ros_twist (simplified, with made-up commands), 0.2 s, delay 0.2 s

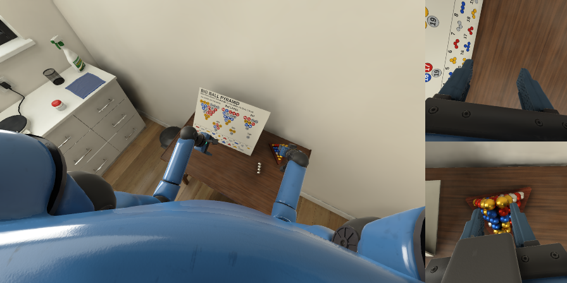R 539 -346 94, 63 -9 -77, -15 -99 -1, 43. L 473 72 119, 21 -42 -88, -92 22 -32, 68. Base. Head 9 62. Camera 95 9 903, 47 7 -88, 15 -99 0

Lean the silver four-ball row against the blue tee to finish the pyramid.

right_twist: {linear: {x: -0.126, y: 0.134, z: 0.031}, angular: {x: 0.13, y: 0.73, z: 0.10}}
right_gripper: {position: 0.030}
left_twist: {linear: {x: 0.000, y: 0.000, z: 0.000}, angular: {x: 0.00, y: 0.00, z: 0.00}}
left_gripper: {position: 0.068}
cmd_vel: {linear: {x: 0.000, y: 0.000}, angular: {z: 0.00}}
head: {pan: 0.00, tilt: 0.00}
